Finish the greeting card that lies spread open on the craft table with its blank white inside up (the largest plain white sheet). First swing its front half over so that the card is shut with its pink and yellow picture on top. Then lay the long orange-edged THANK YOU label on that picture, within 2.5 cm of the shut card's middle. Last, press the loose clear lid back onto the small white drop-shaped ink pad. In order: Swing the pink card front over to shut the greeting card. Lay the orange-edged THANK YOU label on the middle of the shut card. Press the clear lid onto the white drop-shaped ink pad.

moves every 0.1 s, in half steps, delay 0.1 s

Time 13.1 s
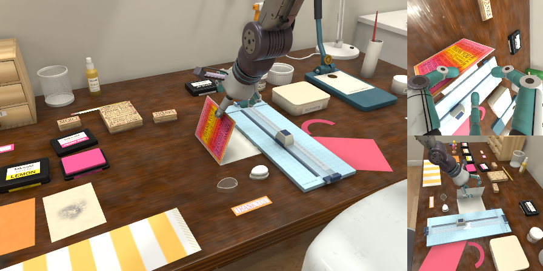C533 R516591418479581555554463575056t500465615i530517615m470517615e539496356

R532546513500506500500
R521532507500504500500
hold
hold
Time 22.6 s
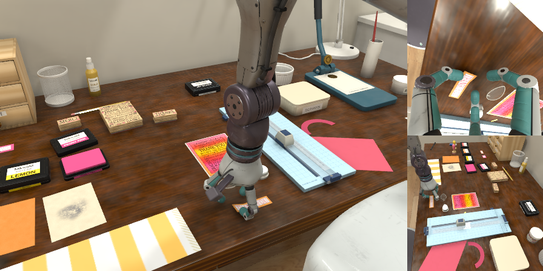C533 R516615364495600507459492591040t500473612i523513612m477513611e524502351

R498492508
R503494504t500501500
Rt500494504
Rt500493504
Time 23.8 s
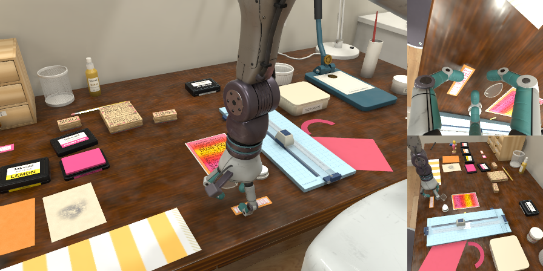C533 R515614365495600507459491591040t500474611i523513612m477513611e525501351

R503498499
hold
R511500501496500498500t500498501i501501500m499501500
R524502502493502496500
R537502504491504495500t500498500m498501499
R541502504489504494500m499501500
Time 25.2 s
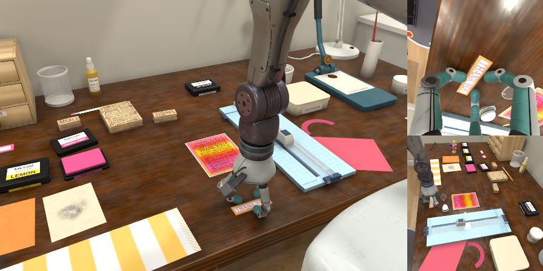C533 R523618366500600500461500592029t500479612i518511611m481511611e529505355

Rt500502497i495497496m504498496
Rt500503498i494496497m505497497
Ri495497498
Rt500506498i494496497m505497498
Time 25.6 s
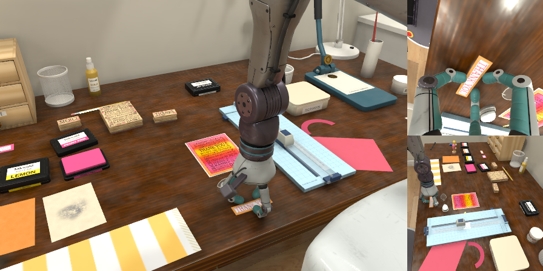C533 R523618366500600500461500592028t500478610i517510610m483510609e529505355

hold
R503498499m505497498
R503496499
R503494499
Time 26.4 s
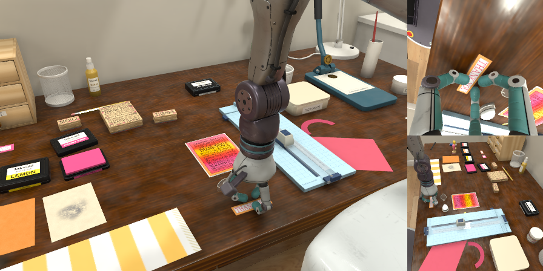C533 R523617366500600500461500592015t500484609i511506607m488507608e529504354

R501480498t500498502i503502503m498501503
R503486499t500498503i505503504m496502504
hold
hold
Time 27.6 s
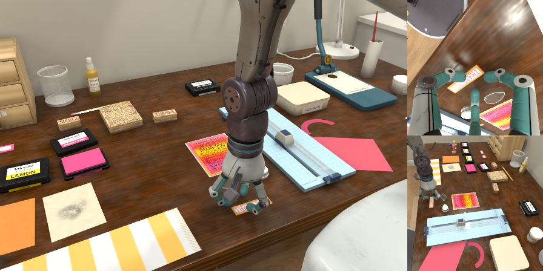C533 R517615363500600500432501573033t500476611i520512611m480512611e525502351

R490508493500478500500m499501500
R497514496
R503516499502498501500
R502512501t500506500i495497500m505497500
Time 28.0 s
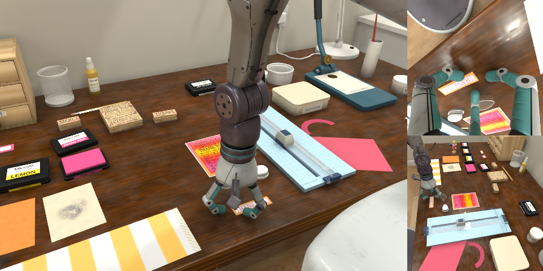C533 R515616361501600499421501561038t500474611i522513611m478513611e522503350

R503508499i491495500m509495500
Rt500505500i496498500m504498500
R503502499t500498500i496498500m504498500
Rt500500499i498499499m502499499
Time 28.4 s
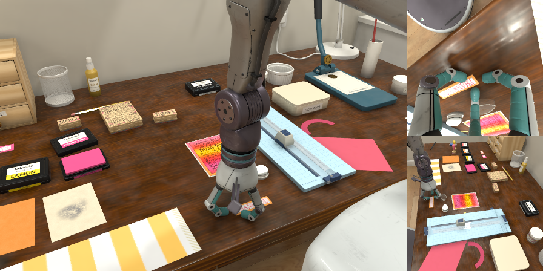C533 R515618361500600500421500561025t500479611i516509611m484509611e522505350

R500502500t500504498i493496496m507496496
Rt500509496i488493492m512493492
Rt500510496m512493492
Rt500511495i492496495m513492491
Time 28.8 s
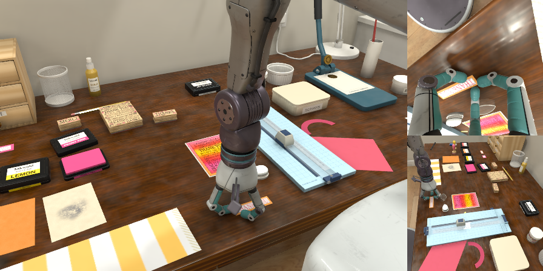C533 R515618361500600500421500561018t500479610i507504606m486508610e522505350

R502498501i497498499
R502496501500500500500i499499501
R502496501i500500502m513493491
R502494501t500508496i503502503m510494494
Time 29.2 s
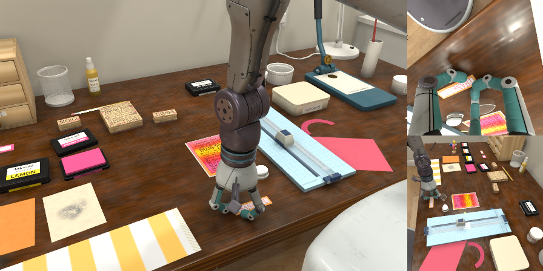C533 R515618361500600500421500561014t500479611i503502604m486508611e522505350

R503492499m509495494
R503490499t500507496i504502502m508496494
R503490499t500505497i504502503m506497496
R502492501t500504497i504502502
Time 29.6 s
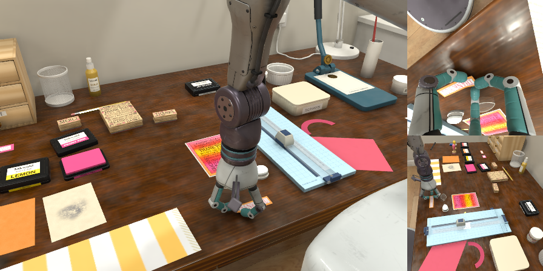C533 R515617361500600500421500561016t500480611i506503607m486508611e522504350

R503492499t500503501i507504504m498501502
R503492499
R503492499t500501502
R504492500
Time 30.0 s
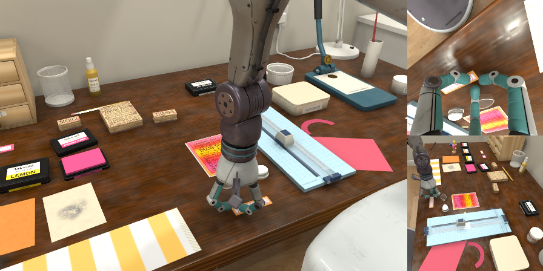C533 R515615361500600500421500561016t500485611i512507610m488507611e523502350

R504492500
R504492500
R506490501
R506488501
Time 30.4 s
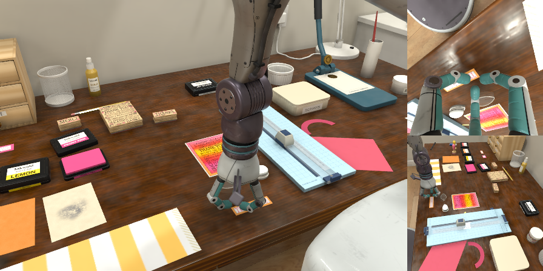C533 R515614362500600500421500561017t500485611i513508611m487508611e523501350

R508488502
R508490502
hold
hold
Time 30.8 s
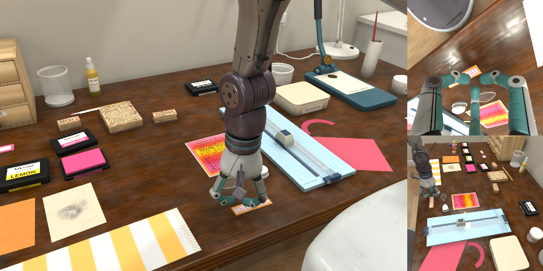C533 R517612362500600500421500561017t500485611i513508611m487508611e525499350

hold
R488508493t500489501i509505500m491505500
R477516488t500494500i505503500m495503500
R481522490t500490500i509505500m491505500
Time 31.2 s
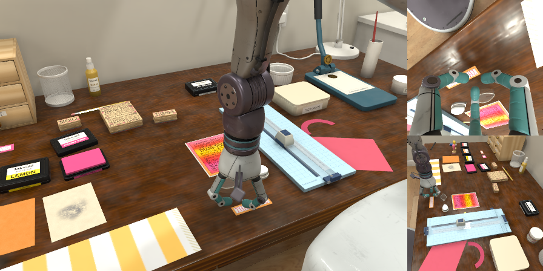C533 R515613361500600500421500561027t500479612i517510611m483510611e524500350

R493522496
R500518500t500496500
R503514499
R503512499
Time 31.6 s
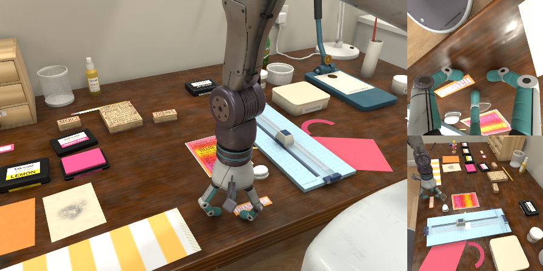C533 R513617361500600500421500561041t500473612i523514611m477513611e521504349

R503510499
R501506498
hold
Ri500500501
hold
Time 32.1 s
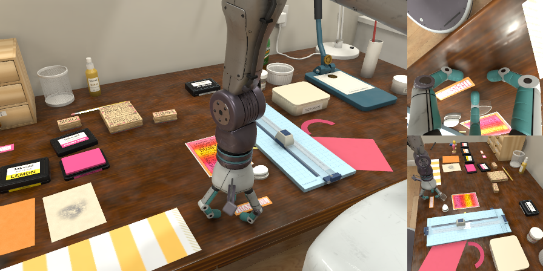C533 R513618361500600500421500561041t500473611i524514611m476514611e521505350

hold
Rt500512501i490494501m510494501
Rt500503499i497498499m503498499
Rt500506497i491495496m509495496
Rt500509495i488493492m512493492
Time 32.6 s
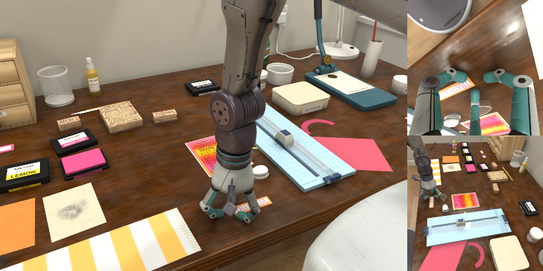C533 R513618360500600500421500561030t500479610i518511610m481511610e521505350

Rt500509496i488493493m512493493
Rt500509496i491495495m509495495
Rt500510496i495497498m505497498
Rt500511496i496498500m504498500
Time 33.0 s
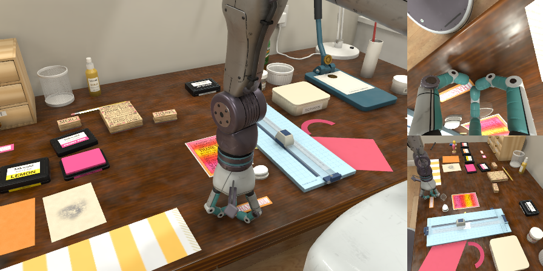C533 R514619360500600500421500561009t500483609i507504603m493504603e521506350

Rt500511496m504498500
Rt500500503i507504507m493504507
Ri508505507
R502502501500500500500
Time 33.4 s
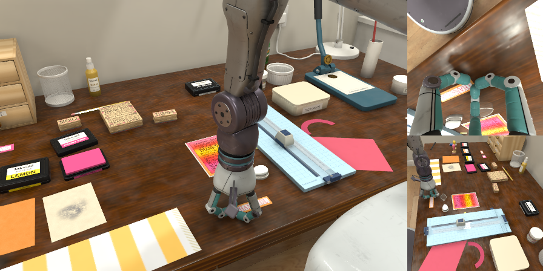C533 R514618360500600500421500561010t500484610i508505607m491505608e521505350

hold
Rt500501502m497501502
R502504501
Rm497502502
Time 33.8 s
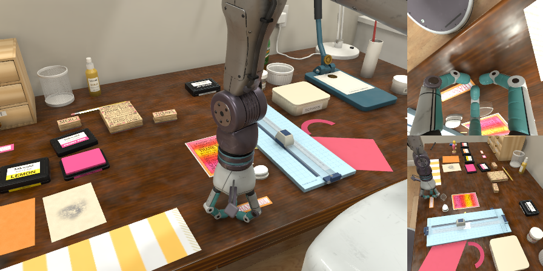C533 R514618359500600500421501561016t500484611i513507611m488507610e521505350

R501502503t500489503i511506501m487507502
R501500503t500486502i513507500m486508501
R504496505t500485503i512507500m486508501
R509496509t500489502i504503500m494504500
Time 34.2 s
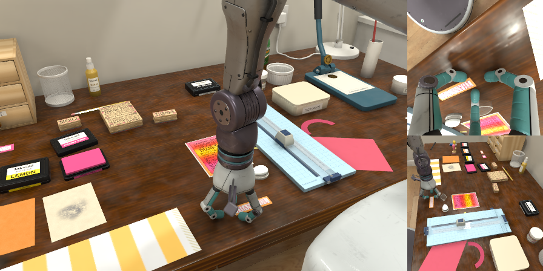C533 R514618360500600500421501561037t500476612i522513611m478513611e521505350

R509496512t500493501i499500500m501500500
R507500508t500497499m504498500
R505502503t500502498i498499500
R503506499t500505498
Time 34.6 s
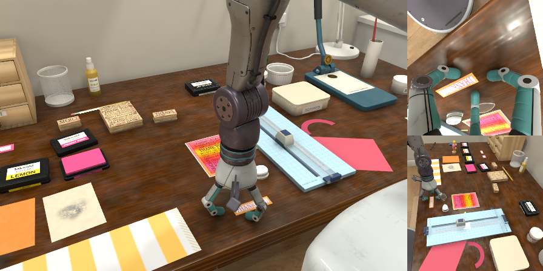C533 R515618362500600500421501561044t500468613i523514611m476514611e522504350

R503508499t500506499
R501508498t500499500i499499499m502499499
R503510499t500504498i491495497m508495497
Rt500508496i487492493m513492493
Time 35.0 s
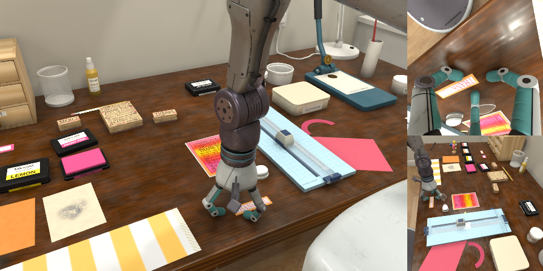C533 R515618362500600500421500561039t500473610i522513610m478513610e522505351

Ri489494495m511494495
Rt500504500i497498499m503498499
Rt500495505i510506506m490506506
Rt500493506
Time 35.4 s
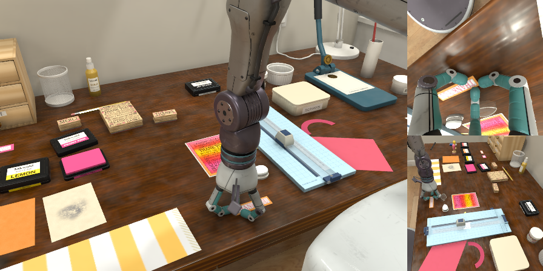C533 R515619362501600499421501561018t500480607i512507606m488507606e522506351

R500502500t500491506i509505504m490506504
Rt500491505i508504503m492504503
Rt500491505i507504503m493504503
R503506499
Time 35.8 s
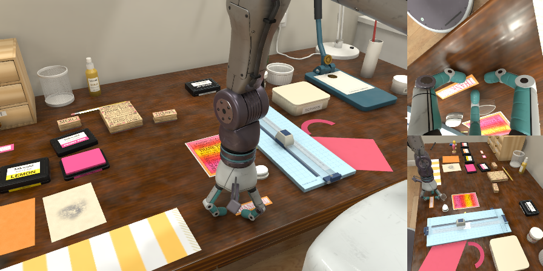C533 R515618362500600500421501561034t500477609i520512609m480512609e522506351

R503500499i506503503m495503503
R503494499t500494504i505503503m495503503
R503488499
R503488499i501500501m499501501
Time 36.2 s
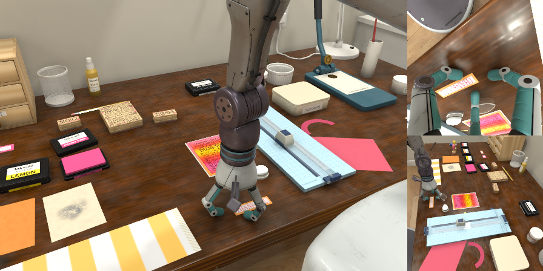C533 R515617362500600500421501561045t500471613i525515612m475515612e522505351

R503490499t500502499i497498499m503498499
Rt500504498
Rt500504498
Rt500503498
